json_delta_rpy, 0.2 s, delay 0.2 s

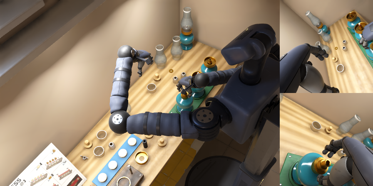R 394 -31 172, 0 0 -100, 99 -13 0, 51, tips 12 14 124, 25 79 125, 6 80 125, -10 42 58, -22 41 52. L 537 112 393, 0 0 -100, -29 96 0, 80, tips 15 1 124, 24 -93 125, 7 -94 125, -10 -41 66, -21 -39 60. Base. Camera -247 708 1479, 50 -34 -79, -68 -73 -11

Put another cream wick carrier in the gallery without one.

{"right": {"position": {"x": 9.9, "y": 38.9, "z": -3.9}, "rotation": {"roll": 0.0, "pitch": 0.0, "yaw": 8.5}, "thumb": {"thumb_x": 0.5, "thumb_y": 1.2, "thumb_z": 0.0}, "ring": {"ring_x": 0.1, "ring_y": 0.1, "ring_z": 1.0}, "little": {"little_x": -0.3, "little_y": 0.0, "little_z": 0.9}}, "left": {"grip": 0.82}}
